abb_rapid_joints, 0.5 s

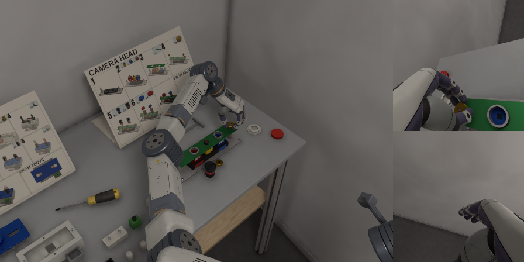R joints 117 13 -83 93 -100 96 -101, 519 41 275, 0 0 -100, 100 0 0, 96, tips 15 -12 123, 21 106 124, 4 106 125, -13 107 122, -28 104 102. L joints 48 82 -25 40 105 -91 -74, 409 735 80, 0 0 -100, -85 52 0, 13, tips 25 -33 123, 24 -59 125, 6 -64 125, -10 -42 57, -22 -41 51. Torso joints 606. Base. Camera -17 -206 1097, 21 67 -72, 95 -30 0
T_ROB_R: MoveAbsJ [116.9,13.0,-82.7,93.4,-99.6,95.5,-100.7], vmax, fine, tool0;
T_ROB_R: g_MoveTo 96.0;
T_ROB_R: Set_thumb [15.0,-11.9,123.1];
T_ROB_R: Set_index [21.1,105.6,124.2];
T_ROB_R: Set_middle [4.0,106.2,125.3];
T_ROB_R: Set_ring [-12.5,106.7,121.6];
T_ROB_R: Set_little [-28.1,104.4,102.2];
T_ROB_L: MoveAbsJ [48.2,81.8,-25.0,40.2,104.5,-91.5,-74.2], vmax, fine, tool0;
T_ROB_L: g_MoveTo 13.0;
T_ROB_L: Set_thumb [24.8,-33.3,123.4];
T_ROB_L: Set_index [24.2,-58.8,125.0];
T_ROB_L: Set_middle [6.2,-63.8,125.3];
T_ROB_L: Set_ring [-10.1,-41.8,56.6];
T_ROB_L: Set_little [-21.7,-40.9,51.5];
Set_torso [605.8];
Set_base [0.0,0.0,0.0];

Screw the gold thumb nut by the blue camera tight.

T_ROB_R: MoveAbsJ [116.8,13.0,-82.8,93.4,-99.7,95.4,-100.7], vmax, fine, tool0;
T_ROB_L: MoveAbsJ [26.5,104.8,-43.4,67.2,130.9,-49.9,-39.6], vmax, fine, tool0;
T_ROB_L: g_MoveTo 32.6;
T_ROB_L: Set_thumb [13.9,-22.6,124.5];
T_ROB_L: Set_index [23.5,-72.2,125.0];
T_ROB_L: Set_middle [6.2,-69.4,125.2];
T_ROB_L: Set_ring [-10.3,-40.0,62.8];
T_ROB_L: Set_little [-21.7,-39.1,55.6];
Set_torso [606.7];
Set_base [-0.1,-0.1,0.0];
